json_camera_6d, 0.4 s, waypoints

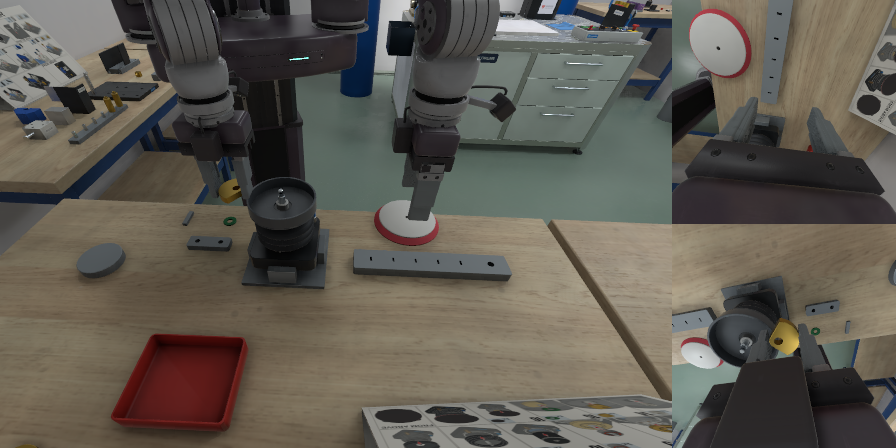R -172 -59 509, 0 73 69, -100 -3 3, 40. L 121 -44 471, -1 73 68, -5 68 -73, 70. Base. Camera 499, 2 -73 -68
{"right": {"position": [-0.172, -0.059, 0.509], "rotation": [-0.047, 0.686, -0.726, -0.999, -0.034, 0.032], "gripper": 0.040}, "left": {"position": [0.121, -0.044, 0.471], "rotation": [0.999, 0.044, -0.027, -0.050, 0.679, -0.732], "gripper": 0.070}, "base": [0.000, 0.000, 0.000]}

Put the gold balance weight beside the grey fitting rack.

{"right": {"position": [-0.239, -0.024, 0.515], "rotation": [-0.047, 0.684, -0.728, -0.999, -0.040, 0.027], "gripper": 0.030}, "left": {"position": [0.120, -0.044, 0.471], "rotation": [0.999, 0.044, -0.027, -0.050, 0.680, -0.732], "gripper": 0.070}, "base": [0.000, 0.000, 0.000]}
